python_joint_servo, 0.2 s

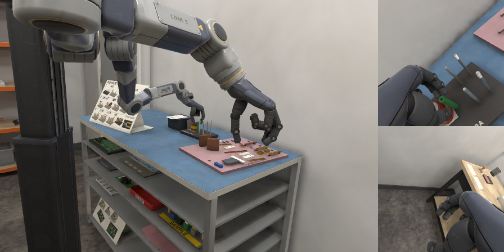R joints 65 97 -94 113 64 -60 58, 493 -240 257, 1 0 -100, 100 0 1, 49, tips 15 14 125, 24 79 126, 6 78 125, -10 40 66, -21 40 60. L joints 88 39 -45 69 41 -60 -21, 399 641 78, 5 1 -100, -88 -48 -5, 23, tips 15 -28 124, 23 -66 125, 6 -67 126, -10 -40 65, -22 -40 56. Torso joints 702. Base. Camera 344 -817 428, 1 97 -25, 100 0 4
right.servo_j([1.130, 1.698, -1.648, 1.968, 1.114, -1.046, 1.006])
right.gripper.move(0.049)
right.move_thumb(0.015, 0.014, 0.125)
right.move_index(0.024, 0.079, 0.126)
right.move_middle(0.006, 0.078, 0.125)
right.move_ring(-0.010, 0.040, 0.066)
right.move_little(-0.021, 0.040, 0.060)
left.servo_j([1.542, 0.677, -0.777, 1.206, 0.709, -1.052, -0.364])
left.gripper.move(0.023)
left.move_thumb(0.015, -0.028, 0.124)
left.move_index(0.023, -0.066, 0.125)
left.move_middle(0.006, -0.067, 0.126)
left.move_ring(-0.010, -0.040, 0.065)
left.move_little(-0.022, -0.040, 0.056)
torso.move(0.702)
base.move(0.000, 0.000, 0.000)

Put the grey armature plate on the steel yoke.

right.move_thumb(0.015, 0.014, 0.124)
right.move_little(-0.022, 0.040, 0.059)
left.servo_j([1.544, 0.683, -0.774, 1.219, 0.709, -1.068, -0.357])
left.gripper.move(0.030)
left.move_thumb(0.015, -0.021, 0.124)
left.move_index(0.023, -0.072, 0.125)
left.move_middle(0.006, -0.072, 0.126)
left.move_ring(-0.010, -0.041, 0.066)
left.move_little(-0.022, -0.040, 0.058)
